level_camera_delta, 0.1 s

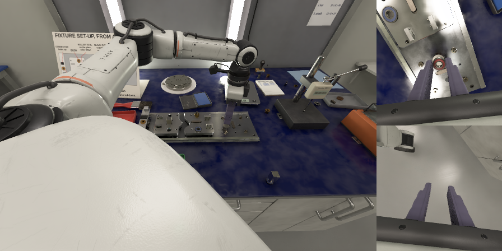R 365 307 -93, 0 100 0, 77 0 64, 35. L 162 435 464, 0 100 -1, 25 0 97, 27. Base. Head 52 46. Camera 486, 0 72 70, 100 0 0

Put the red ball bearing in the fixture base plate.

L501506500500500500495 B500500500 E499500
